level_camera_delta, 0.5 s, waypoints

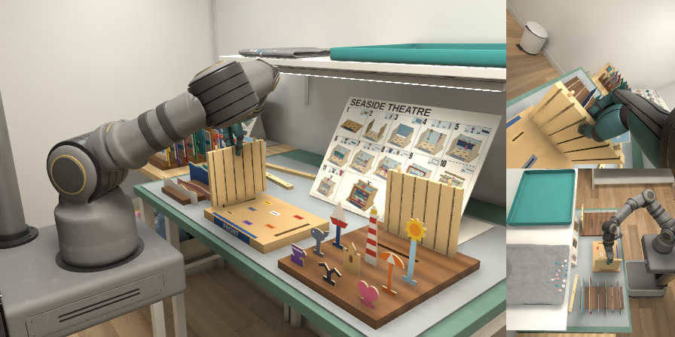R -51 275 1062, 4 100 5, -62 -2 78, 7, tips 13 29 105, 17 48 105, 4 48 105. Base. Camera 445, -1 29 96, 100 2 0

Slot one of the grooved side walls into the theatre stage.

R502508503497498503493t500516494i500494498m500492497 B500500500
